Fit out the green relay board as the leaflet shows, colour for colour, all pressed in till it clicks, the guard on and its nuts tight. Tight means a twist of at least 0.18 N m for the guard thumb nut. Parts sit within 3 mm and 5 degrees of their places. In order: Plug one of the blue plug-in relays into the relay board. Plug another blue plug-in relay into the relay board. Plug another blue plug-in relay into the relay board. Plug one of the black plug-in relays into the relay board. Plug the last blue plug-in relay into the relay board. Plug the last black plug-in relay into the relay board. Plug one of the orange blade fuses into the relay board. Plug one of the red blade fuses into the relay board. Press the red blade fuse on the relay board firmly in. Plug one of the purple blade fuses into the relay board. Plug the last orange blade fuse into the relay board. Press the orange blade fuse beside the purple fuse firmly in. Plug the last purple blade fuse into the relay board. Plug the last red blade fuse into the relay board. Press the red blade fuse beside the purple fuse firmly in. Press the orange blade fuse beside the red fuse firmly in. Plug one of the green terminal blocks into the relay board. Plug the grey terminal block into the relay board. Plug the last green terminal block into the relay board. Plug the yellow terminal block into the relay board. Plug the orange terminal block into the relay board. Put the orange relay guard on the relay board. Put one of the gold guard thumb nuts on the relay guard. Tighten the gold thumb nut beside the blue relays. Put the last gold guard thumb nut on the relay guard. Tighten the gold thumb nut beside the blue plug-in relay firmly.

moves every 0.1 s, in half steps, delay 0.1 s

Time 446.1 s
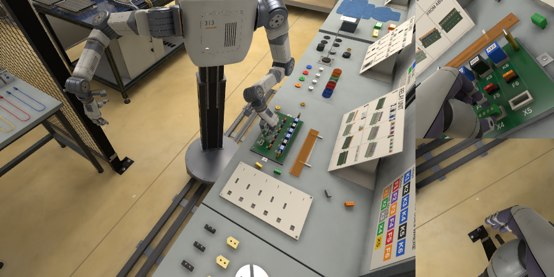C551 R364702462513571569488570430096t515488623i521606624m504606625r487607622l472604602e381617516 L568716434500600500414500551002t515466624i516442625m507455563r490458556l478458551e596673515

hold
L498500501
hold
hold
hold
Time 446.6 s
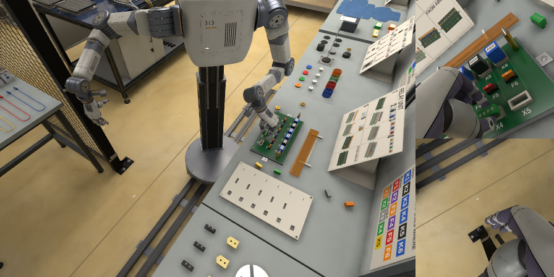C551 R364702461513571569488570430096t515488623i521606624m504606625r487607622l472604602e381617516 L568716434500600500414501551002t515466624i516442625m507455563r490458556l478458551e596673515

L500504500t503484495i503515494r500499500
L500508500t503482494i503518493
L501512502
L500512500t503481493
hold
hold
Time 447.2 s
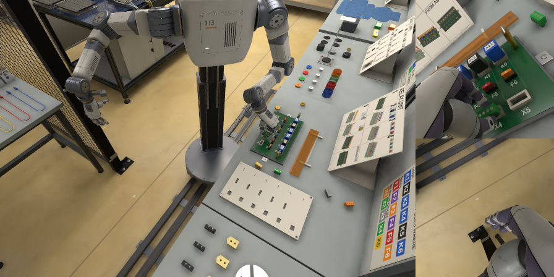C551 R364702462513571569488570430096t515488623i521606624m504606625r487607622l472604602e381617516 L568718434500600499414501551002t515465624i516442625m507455563r490457556l478458551e596673515

L500506500
L500504500
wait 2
Lt502491497i502510497
Lt500500499i500501500
Lt500502500i500498500
Lt500504500i499496500
Lt500505501i499494500m500500502r500501502l500501501
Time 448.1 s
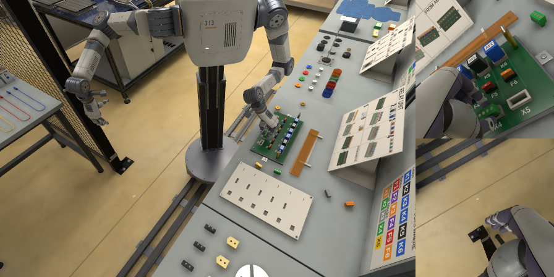C551 R364702462513571569488570430096t515488623i521606624m504606625r487607622l472604602e381617516 L568718434500600499414501551004t515467623i516440626m507455563r490457556l478458551e596673515

Lt500505501i499494500m500501505r500502504l500500503
Lt500503501i500497500m500501503r500501503l500501504
Lt500501500m500501506r500501506l501503504
L500496500m499500505r500501505l501502504
L502490499m499500505r500501505l501501504
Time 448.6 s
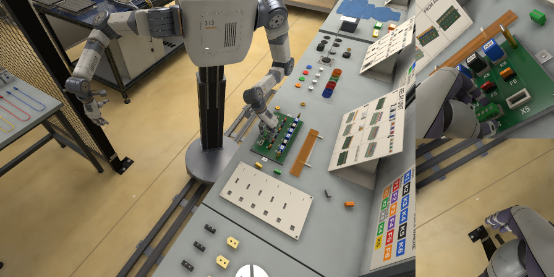C551 R364702462513571569488570430096t515488623i521606624m504606625r487607622l472604602e381617516 L568718434500600500414500551012t515472625i515434626m507456568r490459561l478460555e596673515

L505470493500498500500r500500502
L513446482500496500500m500500502r500500501e504506475
L526430460500490500500m500500502e503510452
L545428433500486500500e501514428
L559444410500482500500e494514412
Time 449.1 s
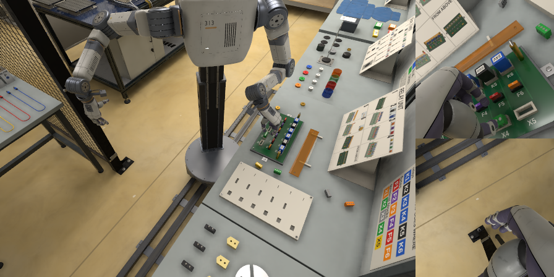C551 R364702462513571569488570430096t515488623i521606624m504606625r487607622l472604602e381617516 L571709431500600499412501548012t515472624i515434626m506457574r490460566l479461559e596674511

L570468399502478499500e494512407
L573486393502476499500e495506404
L572494396500476500500e496500406
L573496393500476500500e496494406
L573498393499476498500e495488404
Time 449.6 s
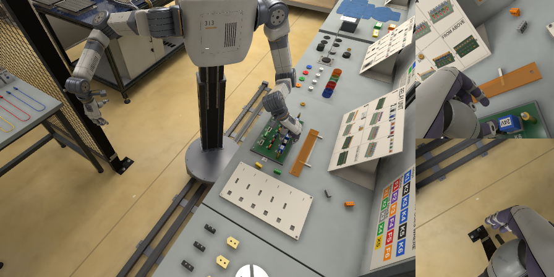C551 R364702461513571569488570430096t515488623i521606624m504606625r487607622l472604602e381617516 L587701407500600500405500531012t515472624i515434626m506457574r490460566l479461559e595676488

L573500393499476498500e495482404
L573500393497476499500e494476403
L573502393498476501500e492468399
L570506392497478499500e491458397
L569520393499478498500e488452397
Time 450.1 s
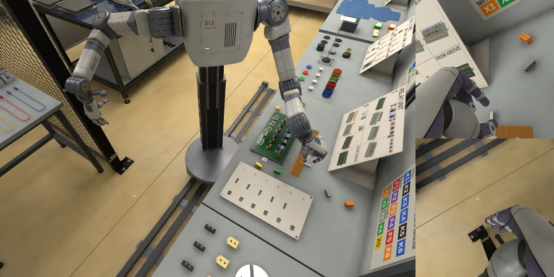C551 R364702461513571569488570430096t515488623i521606624m504606625r487607622l472604602e381617516 L605701380500600500401500511012t515472624i515434626m506457574r490460566l479461559e594671464

L567538398499478498500
L558554415499482498500
L544560439497486499500
L525554463497492499500
L512538484
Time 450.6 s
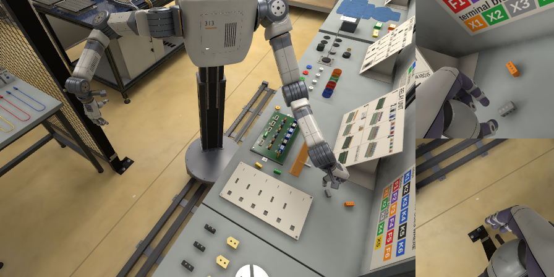C551 R364702461513571569488571430096t515488623i521606624m504606625r487607622l472604602e381617516 L620710358499600501400499495012t515472624i515434626m506457574r490460566l479461559e589658440

L504520495
hold
L500502500499500498500
hold
hold
